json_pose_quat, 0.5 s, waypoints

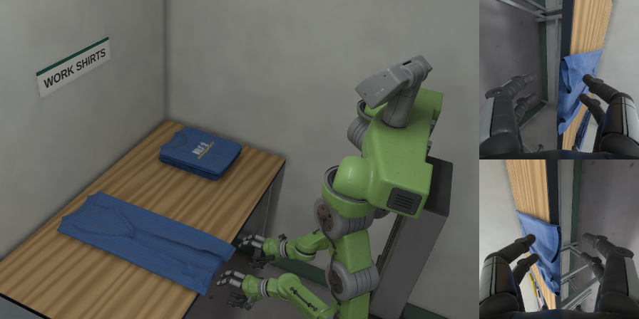R 392 -91 828, 85 -2 -53, -53 1 -85, 72, tips 18 -44 147, 18 44 147, -18 44 147, -18 -44 146. L 393 108 827, 85 -1 -53, 53 -1 85, 72, tips 19 44 147, 18 -44 147, -18 -44 147, -18 44 147. Base. Camera 45 1124 2195, 27 -76 -59, -92 -39 9
{"right": {"position": [0.392, -0.091, 0.828], "rotation": [0.338, -0.613, 0.624, -0.346], "gripper": 0.072, "thumb": [0.018, -0.044, 0.147], "index": [0.018, 0.044, 0.147], "middle": [-0.018, 0.044, 0.147], "ring": [-0.018, -0.044, 0.146]}, "left": {"position": [0.393, 0.108, 0.827], "rotation": [0.342, 0.622, 0.617, 0.341], "gripper": 0.072, "thumb": [0.019, 0.044, 0.147], "index": [0.018, -0.044, 0.147], "middle": [-0.018, -0.044, 0.147], "ring": [-0.018, 0.044, 0.147]}, "base": [0.000, 0.000, 0.000]}

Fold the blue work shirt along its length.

{"right": {"position": [0.417, -0.086, 0.799], "rotation": [0.444, -0.545, 0.550, -0.451]}, "left": {"position": [0.419, 0.103, 0.799], "rotation": [0.448, 0.552, 0.546, 0.444], "middle": [-0.018, -0.043, 0.147], "ring": [-0.018, 0.043, 0.147]}}
